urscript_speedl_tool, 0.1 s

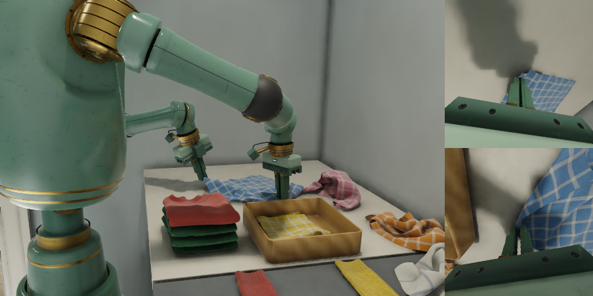R 171 395 1065, 7 100 -2, -55 6 83, 8. L -60 382 1200, 29 95 13, 75 -31 58, 2. Base. Camera 1222, 0 24 97, 100 -1 0

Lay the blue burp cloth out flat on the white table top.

speedl(in_tool([-0.002, -0.033, 0.004, -0.04, 0.01, 0.01]), a=5) # right
rq_move(215) # right
speedl(in_tool([0.000, 0.000, 0.000, 0.00, 0.00, 0.00]), a=5) # left
rq_move(255) # left
set_base([0.000, 0.000, 0.00])
